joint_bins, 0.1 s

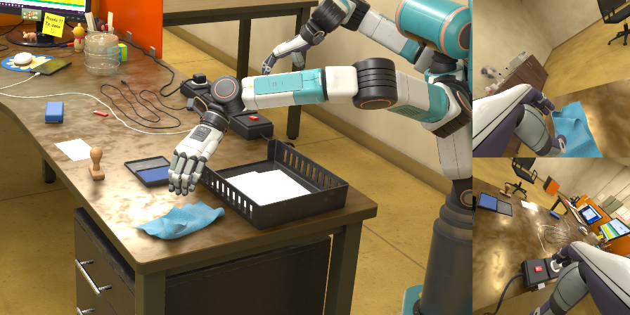R joints 127 14 -82 102 -105 97 -93, 546 80 171, 0 0 -100, 100 0 0, 93, tips 15 -10 122, 21 103 119, 4 105 123, -13 105 119, -28 101 98. L joints -27 127 22 66 79 -63 86, 644 647 97, 10 13 -99, -25 -96 -15, 50, tips 15 -15 122, 21 -80 123, 4 -79 123, -13 -80 119, -28 -82 106. Torso joints 143. Camera 167 2120 858, 22 -89 -41, -96 -26 5

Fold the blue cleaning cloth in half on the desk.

128 128 128 128 128 128 128 255 128 128 128 128 128 128 128 128 128 128 128 128 128 128 128 120 133 131 120 134 122 137 109 128 127 128 128 129 128 128 126 128 128 126 128 128 130 128 128
